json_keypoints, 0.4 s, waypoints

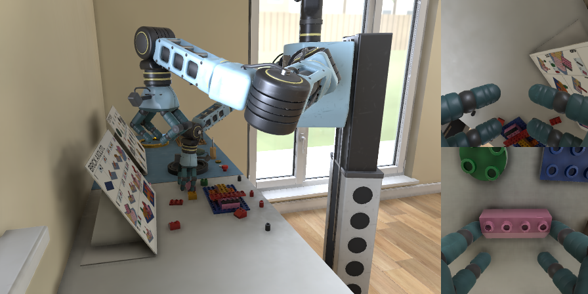R 482 -154 21, 13 6 -99, -38 92 0, 61, tips 19 -37 131, 19 40 131, -19 33 131, -19 -34 131. L 422 339 318, 0 1 -100, 94 -34 0, 22, tips 19 19 109, 19 -19 109, -19 -19 109, -19 19 109. Base. Camera 211 1041 511, 10 -96 -27, -99 -10 -1
{"right": {"points": [466.8, -161.0, 139.5, 497.5, -191.6, 20.5, 466.7, -116.8, 20.8], "thumb": [18.5, -37.3, 131.2], "index": [18.6, 39.7, 131.3], "middle": [-18.6, 32.8, 131.1], "ring": [-18.6, -33.9, 131.3]}, "left": {"points": [422.0, 338.6, 437.8, 442.0, 332.2, 317.8, 402.3, 346.4, 317.8], "thumb": [18.5, 19.1, 109.2], "index": [18.6, -19.2, 109.1], "middle": [-18.6, -19.1, 108.9], "ring": [-18.6, 19.4, 109.3]}, "base": [0.0, 0.0, 0.000]}

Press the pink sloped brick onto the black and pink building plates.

{"right": {"points": [466.1, -161.2, 144.9, 494.1, -183.5, 26.2, 470.0, -125.9, 26.0], "thumb": [18.5, -14.0, 126.4], "index": [18.6, 3.7, 122.0], "middle": [-18.6, 2.7, 122.6], "ring": [-18.6, -3.8, 122.7]}, "left": {"points": [421.9, 338.6, 437.8, 441.6, 332.3, 317.8, 402.6, 346.3, 317.8], "thumb": [18.5, 18.8, 109.1], "index": [18.6, -19.5, 109.2], "middle": [-18.6, -19.4, 109.1], "ring": [-18.6, 19.4, 109.4]}, "base": [0.9, 0.6, 0.000]}
